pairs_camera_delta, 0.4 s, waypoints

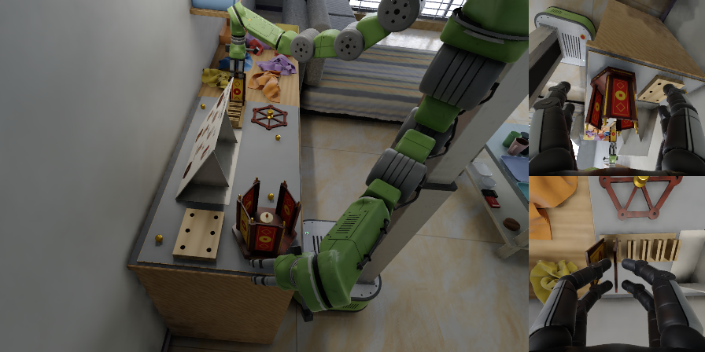R -123 -462 1307, -9 67 73, -7 73 -68, 13, tips 19 -15 147, 18 15 147, -18 15 147, -18 -15 147. L 48 214 677, -17 22 96, -98 10 -19, 126, tips 18 74 147, 18 -74 147, -18 -74 147, -18 74 147. Base. Camera 1645, 8 -67 -74

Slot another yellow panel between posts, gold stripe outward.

R: position x=+0 y=+13 z=+10 rotation rx=+0.0 ry=-0.1 rz=+0.1 grip=+1 thumb thumb_x=+0 thumb_y=+0 thumb_z=+0 index index_x=+0 index_y=+0 index_z=+0 middle middle_x=+0 middle_y=+1 middle_z=+0 ring ring_x=+0 ring_y=+0 ring_z=+0 | L: position x=+0 y=+0 z=+0 thumb thumb_x=+0 thumb_y=+0 thumb_z=+0 index index_x=+0 index_y=+0 index_z=+0 middle middle_x=+0 middle_y=+0 middle_z=+0 ring ring_x=+0 ring_y=+0 ring_z=+0 | base forward=+0 left=+0 turn_left=+0.0
